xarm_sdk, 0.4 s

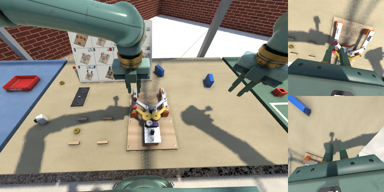R 423 -340 151, 0 0 -100, -76 -65 0, 19. L 452 30 134, 0 0 -100, 1 -100 0, 23. Base. Camera 183 -2 431, 62 -1 -78, -2 -100 0
right.set_servo_cartesian([423.1, -340.5, 151.2, -179.9, 0.1, -49.5])
right.set_gripper_position(146)
left.set_servo_cartesian([451.8, 30.2, 133.8, 180.0, -0.1, 0.5])
left.set_gripper_position(180)
base.move(0.0, 0.0, 0.0)

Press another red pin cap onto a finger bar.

right.set_servo_cartesian([423.2, -340.3, 151.0, -179.9, 0.0, -49.5])
left.set_servo_cartesian([451.4, 30.1, 141.3, 180.0, 0.1, 0.4])
base.move(0.0, 0.1, 0.0)
